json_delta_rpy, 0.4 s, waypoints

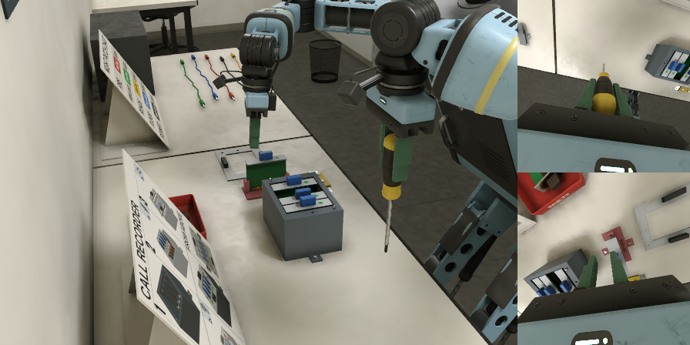R 529 -178 148, 11 10 -99, -19 -98 -12, 24. L 435 313 312, -1 0 -100, 1 -100 0, 29. Base. Camera 794 965 702, -20 -85 -48, -97 25 -4

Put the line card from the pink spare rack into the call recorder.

{"right": {"position": {"x": -30.2, "y": -13.7, "z": -8.0}, "rotation": {"roll": -5.1, "pitch": 6.1, "yaw": 10.4}}, "left": {"position": {"x": -0.1, "y": 0.0, "z": 0.6}, "grip": 0.00}, "base": {"forward": 0.1, "left": 0.0, "turn_left": 0.0}}
